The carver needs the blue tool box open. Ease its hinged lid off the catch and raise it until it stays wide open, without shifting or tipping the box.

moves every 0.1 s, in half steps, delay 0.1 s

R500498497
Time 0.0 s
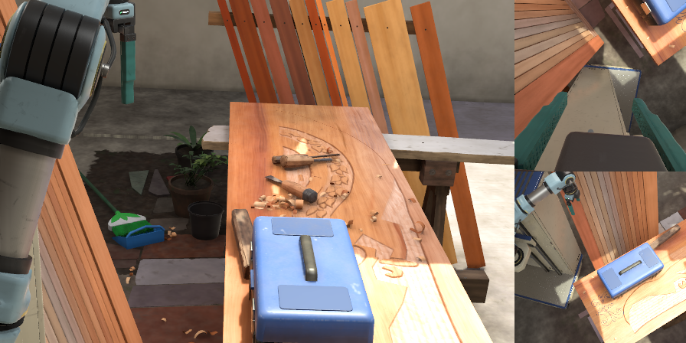C522 R447592533500600500573500431080e449554447

R507512502499498496500
R518532509497494490500
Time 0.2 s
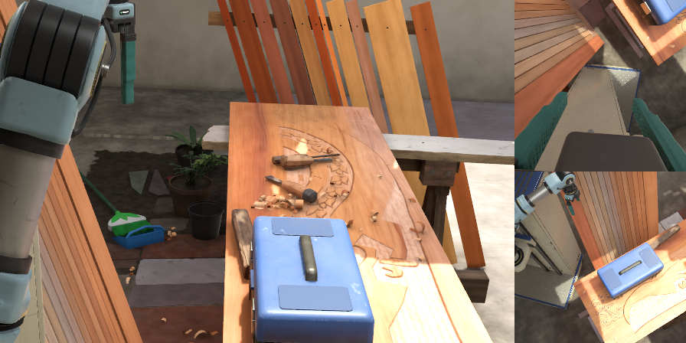C522 R448593533501600500573499432080e449554447

R530554517493488482500
R537568524492486478500
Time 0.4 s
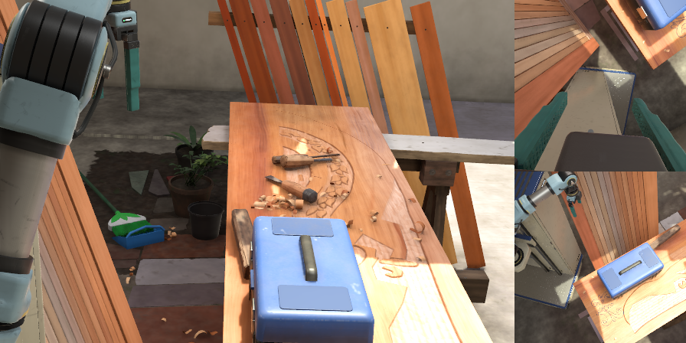C522 R451598535508600498576493435080e450555449

R544578526490484475500
R547580526489482473500
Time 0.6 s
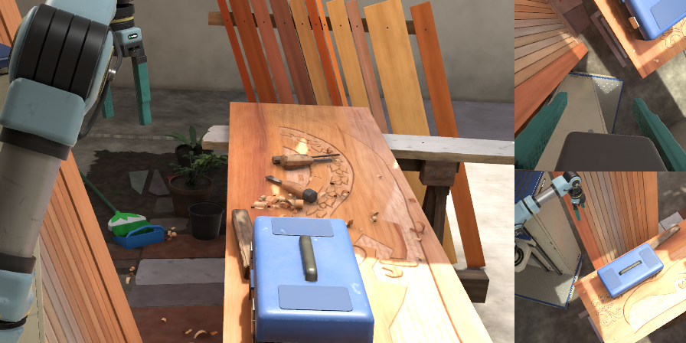C522 R456607538517598495578483440080e451557453

R548584528489482470500e516524539
R548586528490482472500e526532541
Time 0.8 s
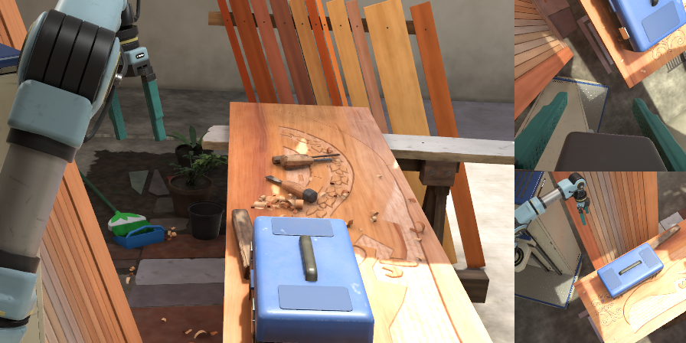C522 R461617542528596492580472447080e453560458

R550584529490482472500e528536544
R548584530490482472500e531540547
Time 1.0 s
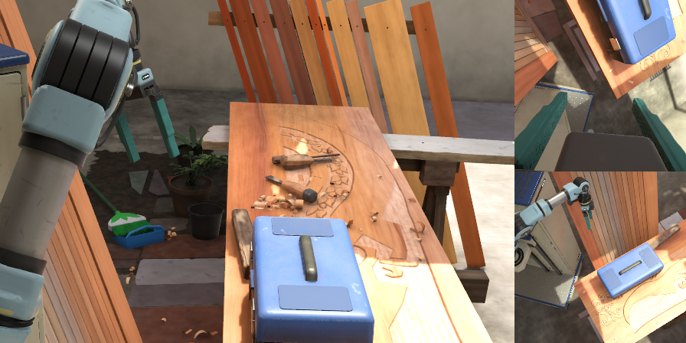C522 R467626545538592490580461453080e456564462

R547582532490482472500e526544548
R547580532490482472500e528550550
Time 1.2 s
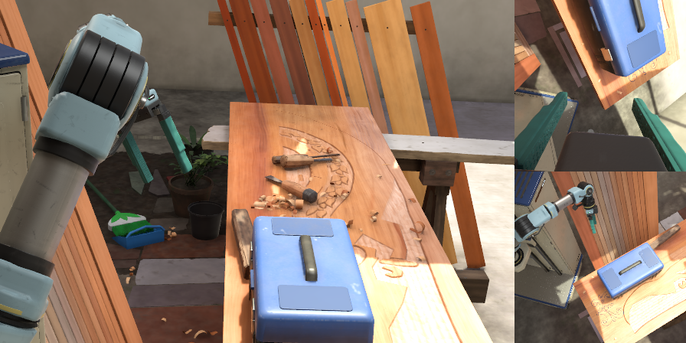C522 R472636549549587489578452460080e459569468

R547580532489480470500e535558552
R547580532490482472500e530560550
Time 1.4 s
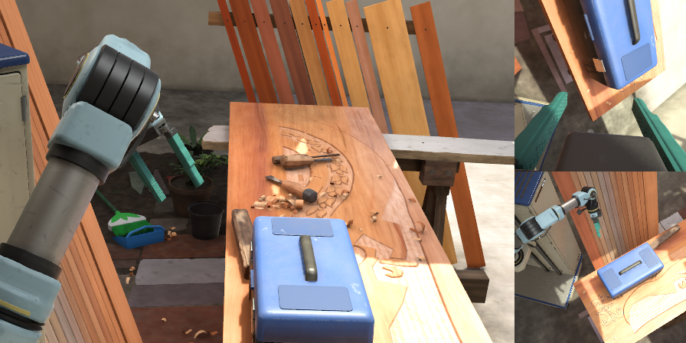C522 R477645552559580490575441469080e462575474

R548580533490482472500e528566550
R547580532490480472500e522568549
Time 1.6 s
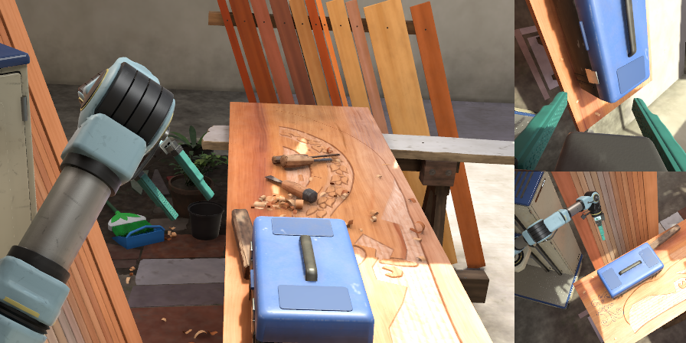C522 R482654556567573491570433476080e465583480

R547582532490482472500e522572546
R547582532490482472500e519576546
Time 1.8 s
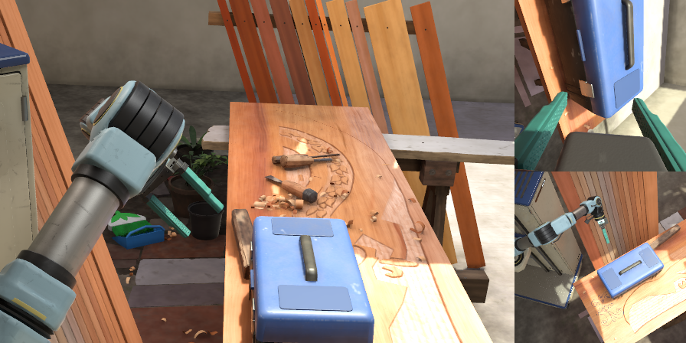C522 R487663560575566493564425483080e468590485

R544578531490482472500e519580542
R540572530491482474500e515576537
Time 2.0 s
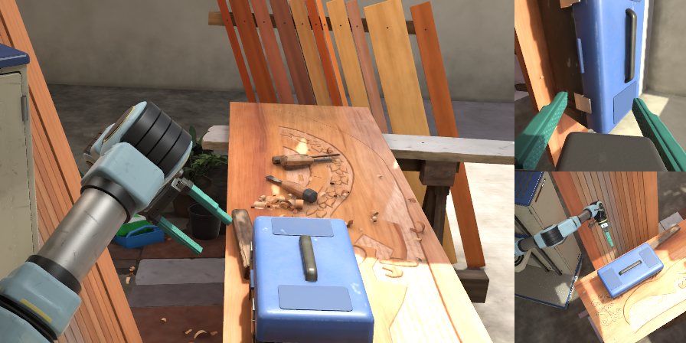C522 R492672564582557496556418491080e470599490

R536560525492486478500e506560529
R531548519495488481500e503550523
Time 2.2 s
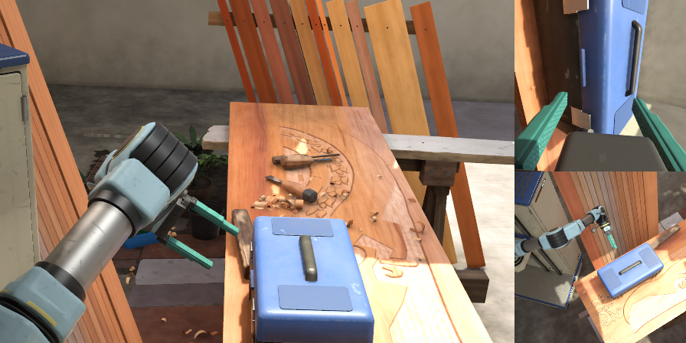C522 R496679567587550498550413496080e470606493

R521536514496490485500e509544514
R515526509497492490500e510536510
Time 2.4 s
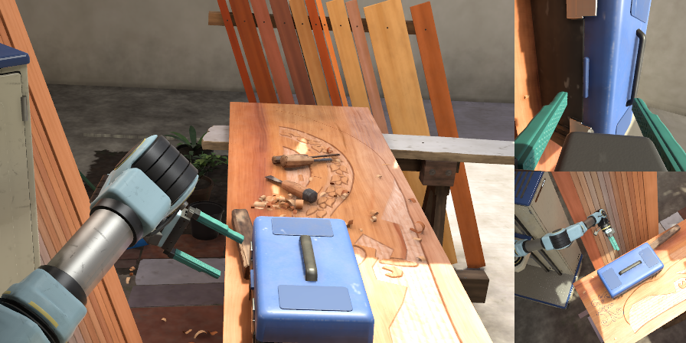C522 R499684569590544501544410500080e471612495

R507514505e507522505
hold
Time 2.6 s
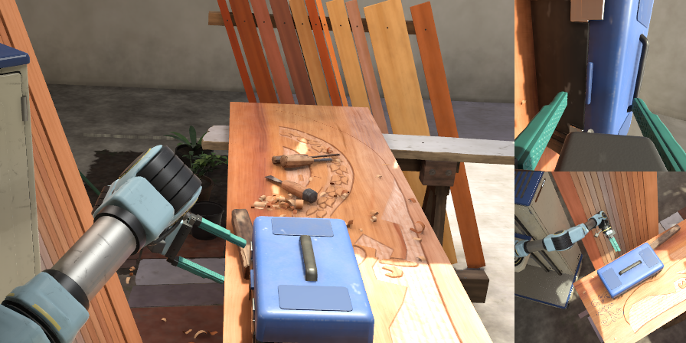C522 R500686569590543502543409501080e472614495

R499498498500500500500
hold
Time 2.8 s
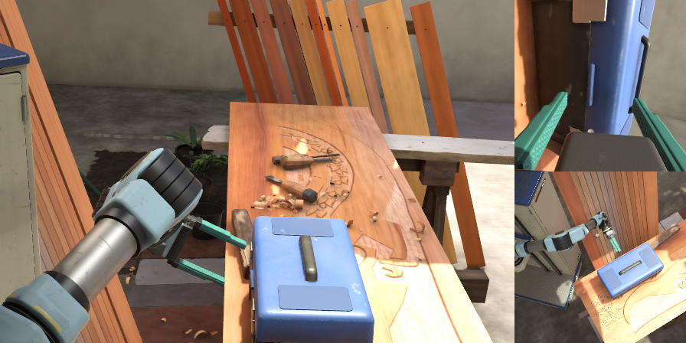C522 R500686569590542502542409501080e472614495

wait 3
R500496497
hold
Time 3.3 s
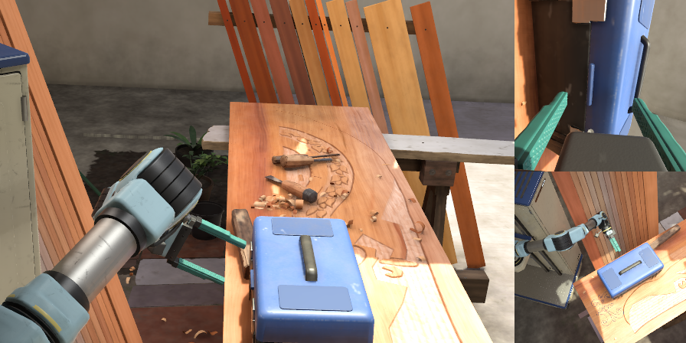C522 R500686569590542502542409501080e472614495

hold
R505500496
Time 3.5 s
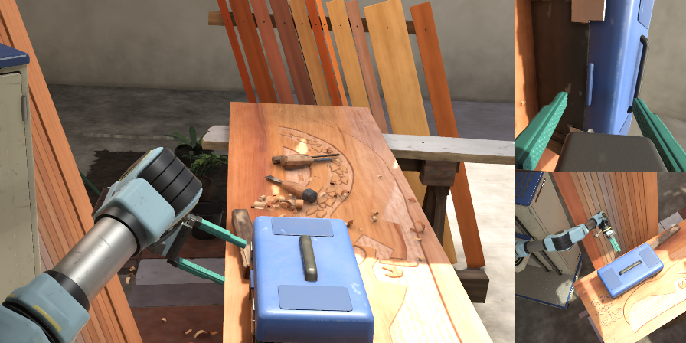C522 R500685569590542502542409501080e472614495

R519504492
R537508488
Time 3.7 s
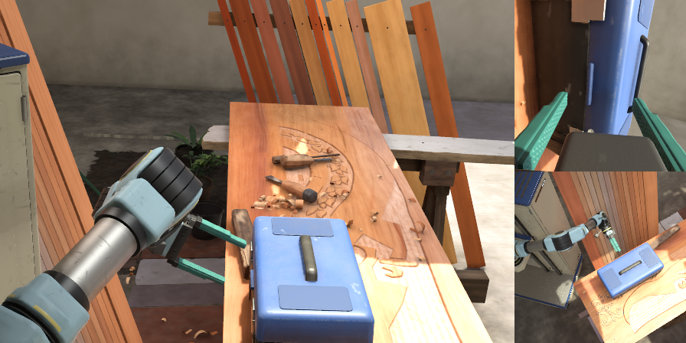C522 R501686569590543502542409501080e473614495

R545512486
R547512485
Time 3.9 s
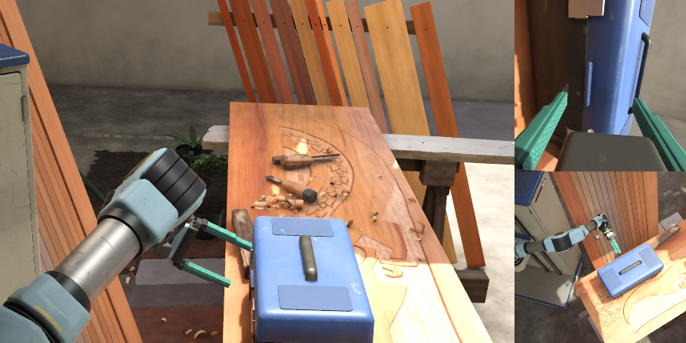C522 R505687568591542502542409501080e475614493

R538508490
R529502494e518506490
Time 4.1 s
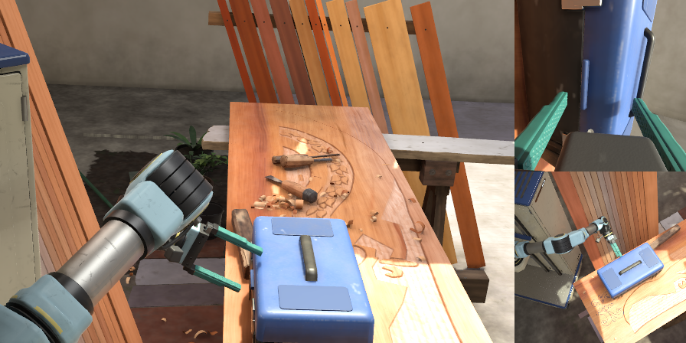C522 R510688566591542502542409501080e477614492

R519500498
R512496498
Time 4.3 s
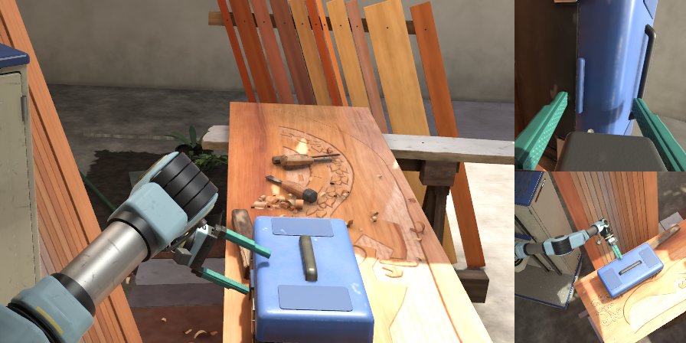C522 R513689566590543502543410501080e479615491

R506488498
R503482497500500503500
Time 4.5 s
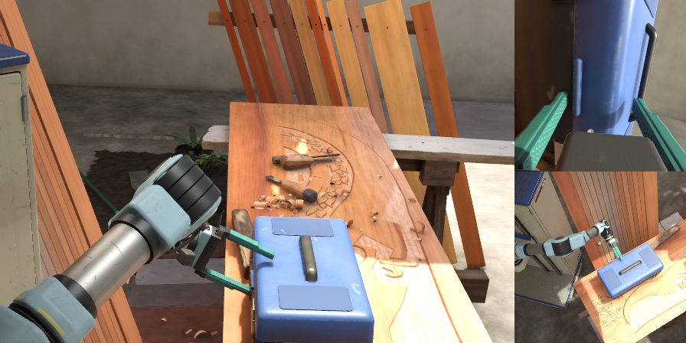C522 R514688566590543502543410501080e479614491

R504478499501500507500
R504476499500500510500
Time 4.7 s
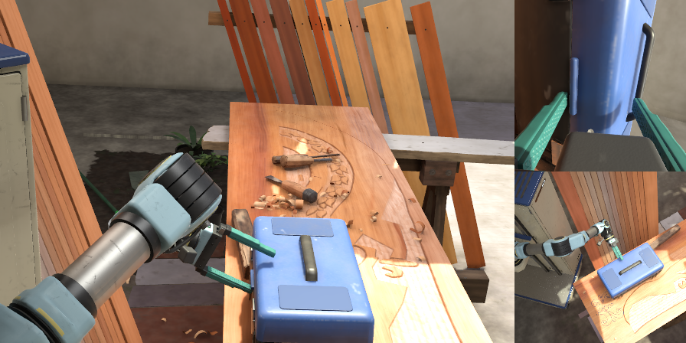C522 R514687566590544502544410501080e480613490

R507472499500500513500
R510466500500500518500
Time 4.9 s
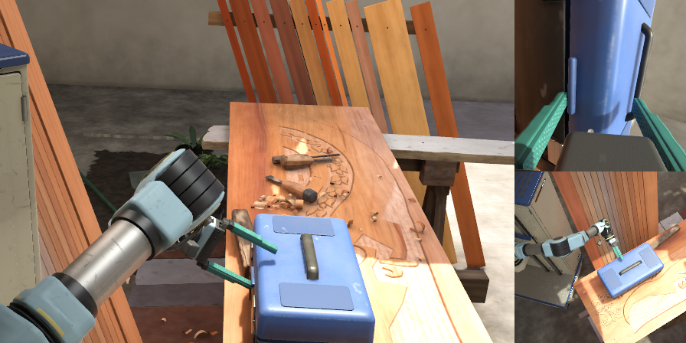C522 R514684566587548502548412502080e481610488

R513460500501500523500
R517454499500500526500
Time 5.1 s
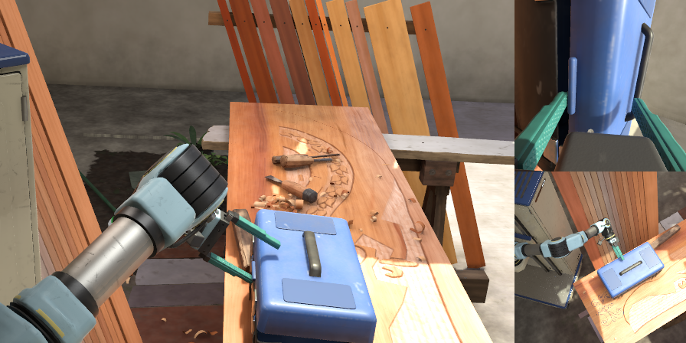C522 R515681566583556502556417502080e483607485

R523450499500500528500e528478464
R528446500501500533500
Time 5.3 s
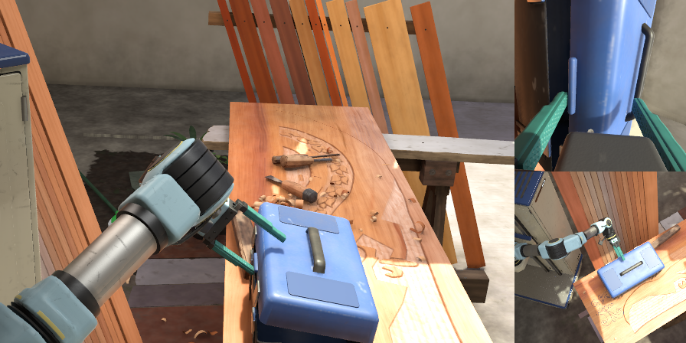C522 R517676566577564502564423502080e486604481

R534446501501500533500
R538446500501500533500
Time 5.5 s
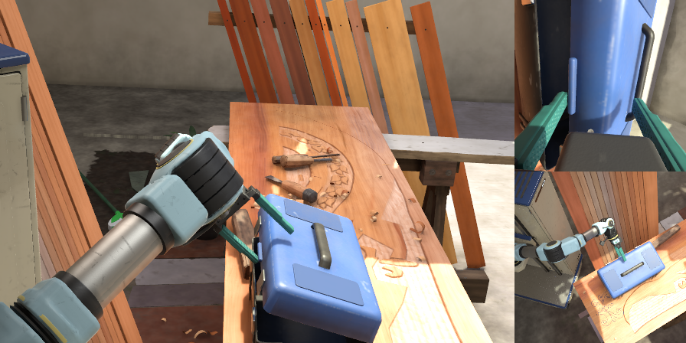C522 R520670567568574502574432502080e488603478

R543450499502498534500
R547452500505494535500
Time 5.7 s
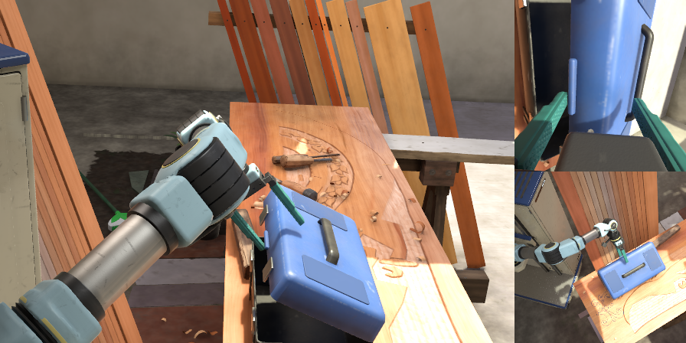C522 R524665567557582502582443502080e490602476

R552458501508490532500
R555464501511486530500
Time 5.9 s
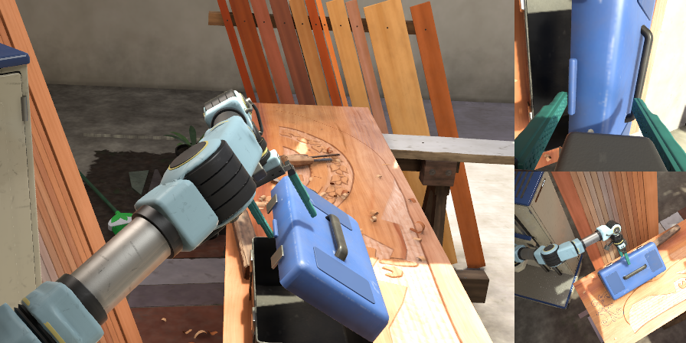C522 R529660567545589505589454504080e493603474

R562468503518486522500e531518475
R563472505524486514500e537516467
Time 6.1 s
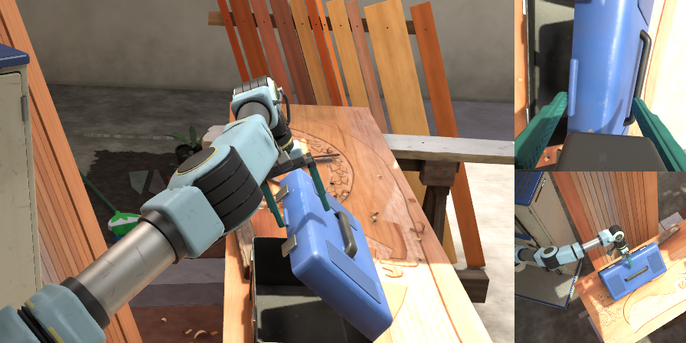C522 R535656568535593511593464507080e496605472

R569476503529488510500e541514459
R574480502530490509500e540516457
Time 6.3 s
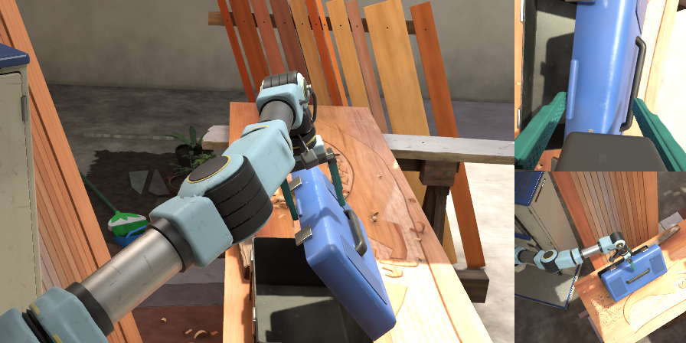C522 R542653568529593522594468508080e500607468

R574486499530494509500e538522461
R576488498530500509500e533526465
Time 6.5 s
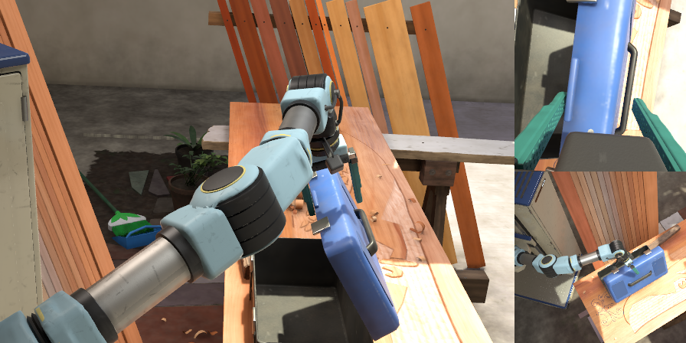C522 R550651569525591533595471508080e504609464

R576490498533504509500
R573492497533508509500
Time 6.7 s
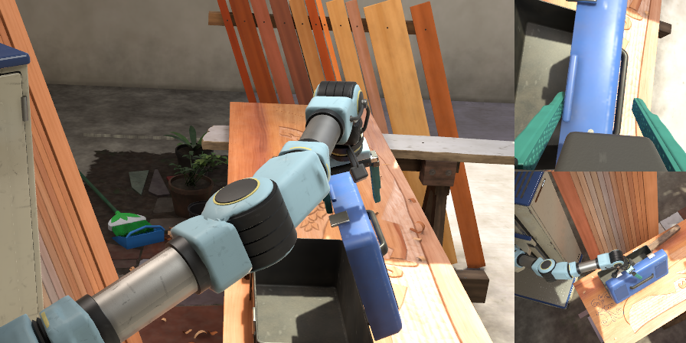C522 R558650568522588543596474504080e507612461

R569496493530510509500
R562498491528512508500
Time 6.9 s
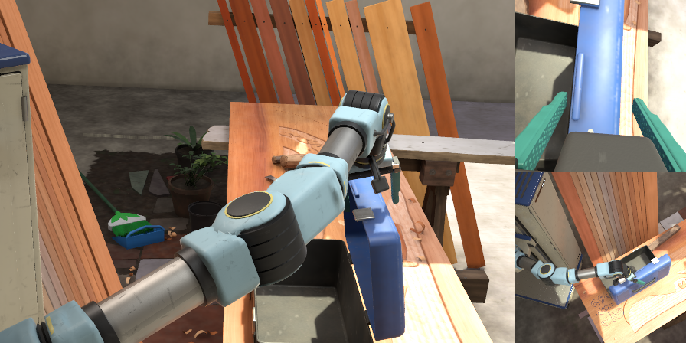C522 R567650568520583553597478498080e510615458

R554498487523512507500
R544498490519512508500
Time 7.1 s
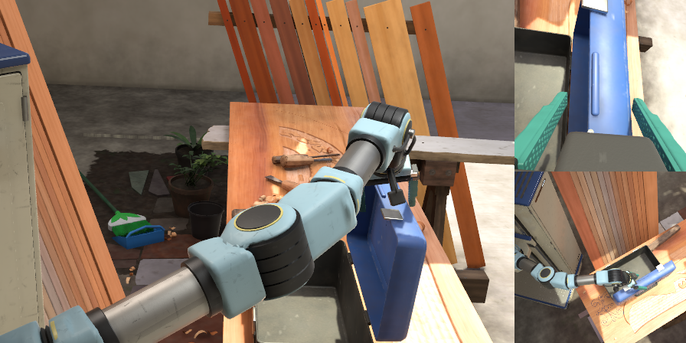C522 R573650567520578559598482491080e513618455

R534500491515512506500
R522500492511508504500
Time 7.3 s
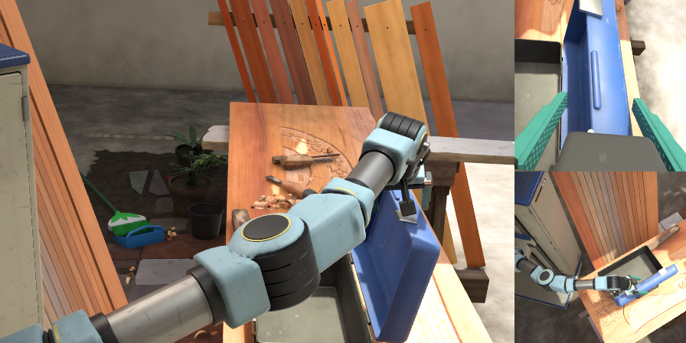C522 R578650566521574563598485486080e514619454

R512498493507506502500
hold
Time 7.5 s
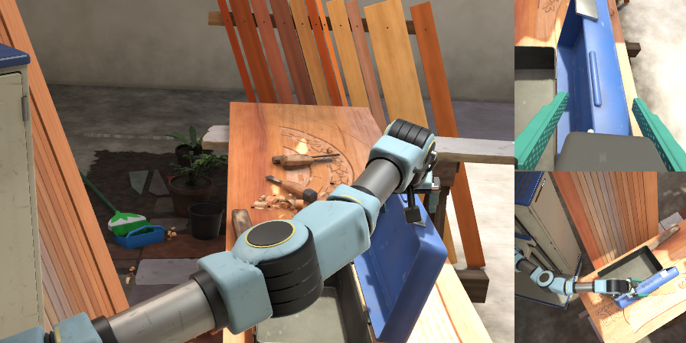C522 R580650566521572566598487483080e515620452

R497498500500500500500
hold
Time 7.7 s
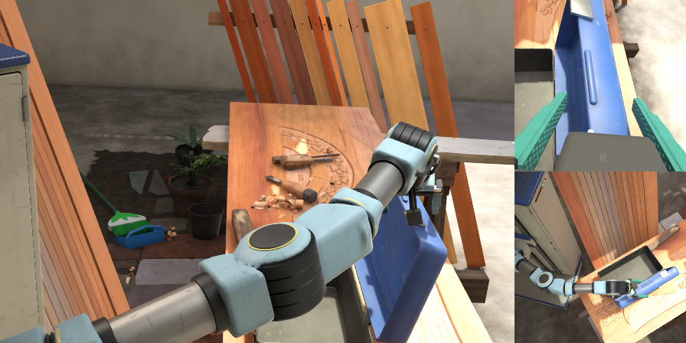C522 R580650565522572566598487482080e515620452

hold
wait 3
R498498501
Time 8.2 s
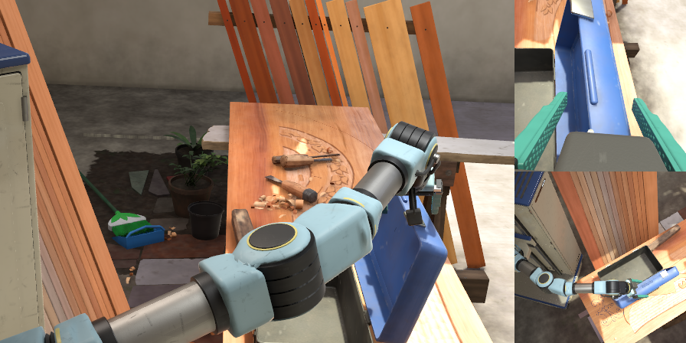C522 R580650566521572566598487482080e515620452

hold
R497498500
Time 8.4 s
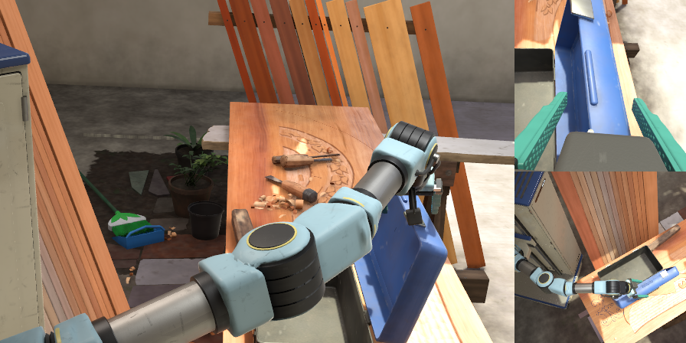C522 R580650566521572566598487482080e515620453

hold
hold
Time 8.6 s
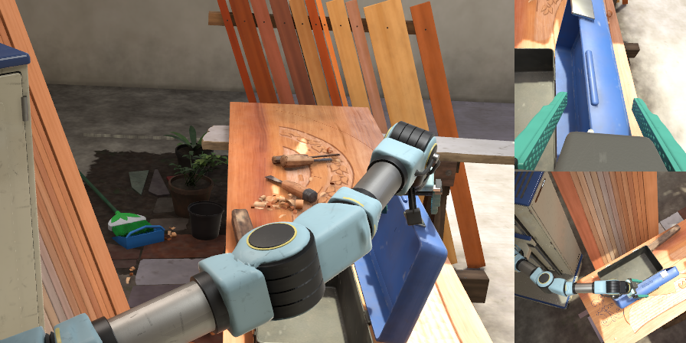C522 R580650566521572566598487482080e515620452

R493480485
R486462467e513480453
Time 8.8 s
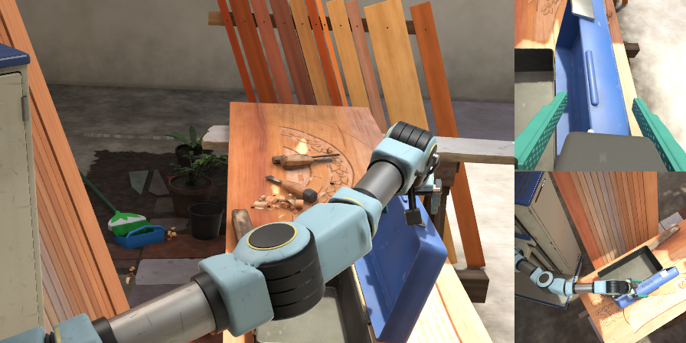C522 R580649565521572566598487482080e515619451

R482444450
R474436443
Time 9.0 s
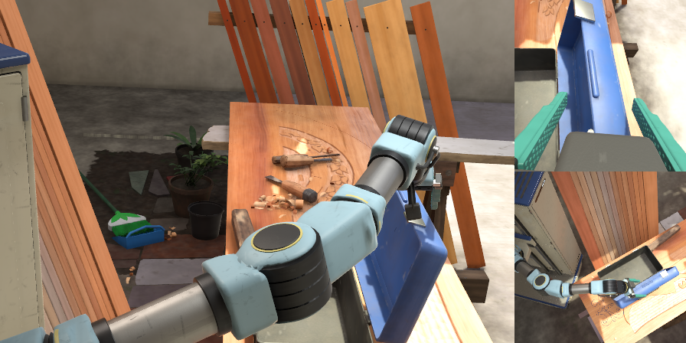C522 R578643560522572566597487482080e517616444

R456434440
R440442446e500450418
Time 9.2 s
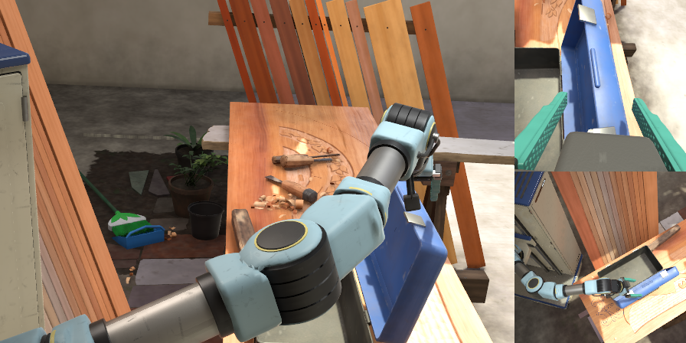C522 R574636553522572566597487482080e518609434

R432452458e494456430
R432466470e491462445
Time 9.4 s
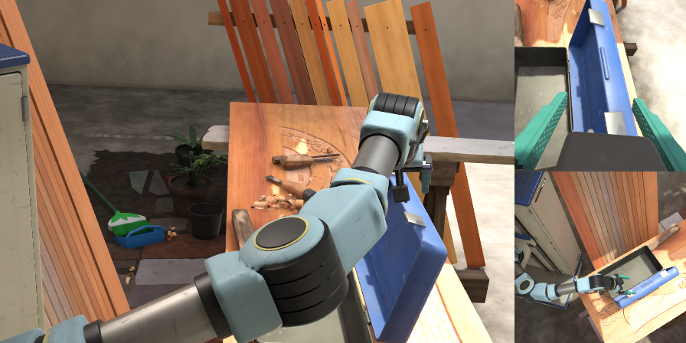C522 R566631548522572566597487482080e517604426

R448480483
R467490491
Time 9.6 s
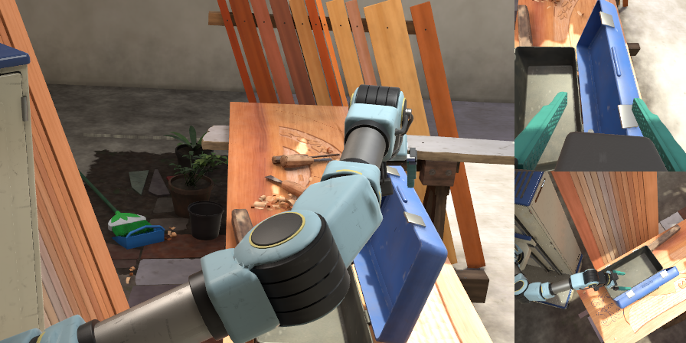C522 R561629546522572566597487482080e516601422

R482496497
hold
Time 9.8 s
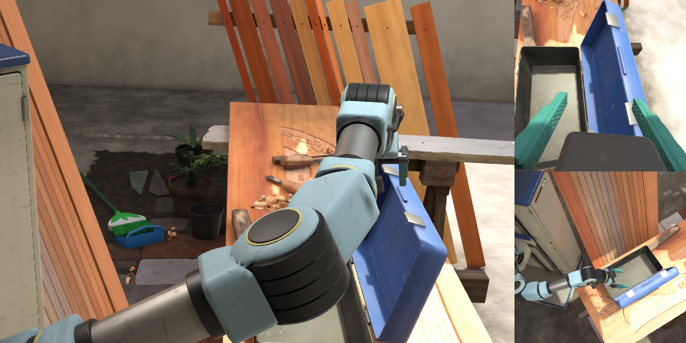C522 R559628546522572566597487482080e516600421

hold
hold
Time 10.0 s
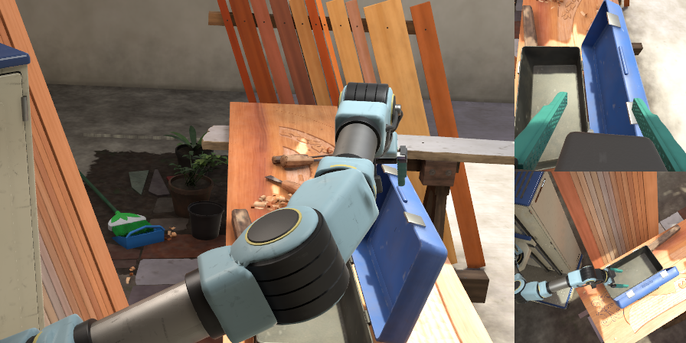C522 R558628546522572566598487482080e516600421

hold
hold
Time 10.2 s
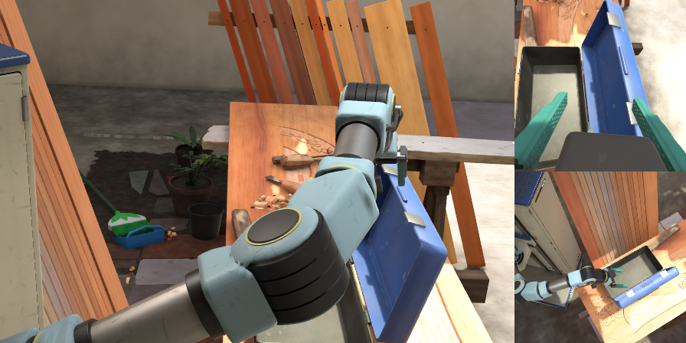C522 R558628546522572566598487482080e516600421

hold
hold
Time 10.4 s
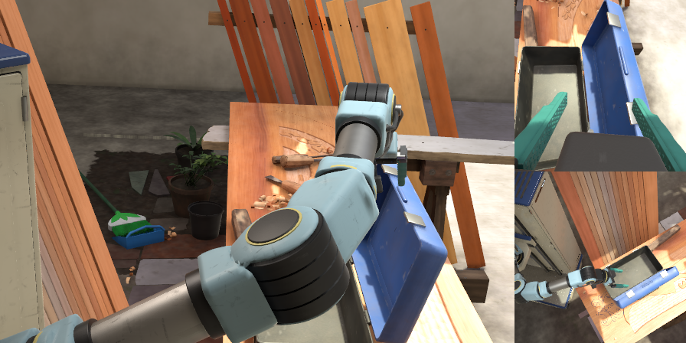C522 R558628546521572566598487482080e516600421

hold
hold
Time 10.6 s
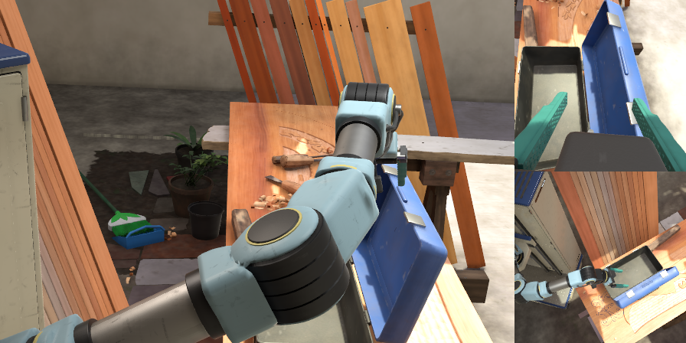C522 R558628546521572566598487482080e516600421

done
